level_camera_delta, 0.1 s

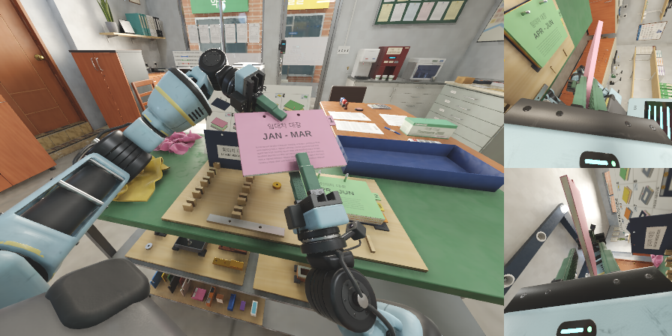R 90 185 273, -16 -49 86, -10 87 48, 40. L 61 124 373, 73 39 -56, 10 -87 -48, 8. Base. Head 32 35. Camera 378, 0 57 82, 100 0 0

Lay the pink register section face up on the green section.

R500498504499499500463 L500499500500500500492
